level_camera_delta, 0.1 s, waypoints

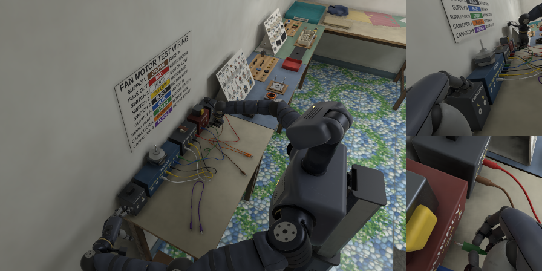R 51 1128 1214, -49 86 -17, 46 42 79, 1, tips 17 35 106, 19 56 108, 7 45 63, -10 43 56, -22 42 51. L -283 1013 512, 36 80 48, 13 47 -87, 96, tips 15 12 123, 21 -106 124, 4 -106 125, -13 -107 122, -28 -104 102. Camera 1166, 1 70 71, 100 -1 0

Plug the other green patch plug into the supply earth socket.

R498500502501500502499t501504498i502495497r500500500l501499501 L499500501500499500500
